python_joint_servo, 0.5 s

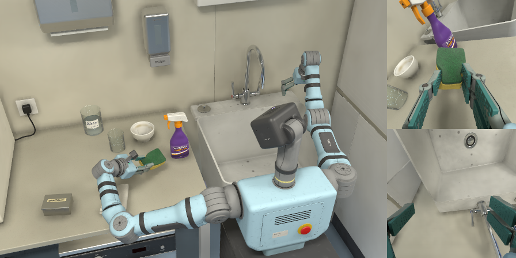R joints 91 11 48 0 -114 0, 599 -325 1086, 42 -8 -90, 20 98 0, 120. L joints 17 71 85 119 -69 94, 455 381 959, 56 -67 -48, -82 -39 -42, 36. Torso joints 232. Camera -833 472 2077, 78 -18 -60, -24 -97 -2
right.servo_j([1.583, 0.200, 0.846, 0.001, -1.982, 0.003])
right.gripper.move(0.120)
left.servo_j([0.304, 1.233, 1.479, 2.082, -1.210, 1.636])
left.gripper.move(0.036)
torso.move(0.232)

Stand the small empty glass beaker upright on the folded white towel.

left.servo_j([0.156, 1.222, 1.645, 2.175, -1.269, 1.885])
left.gripper.move(0.035)
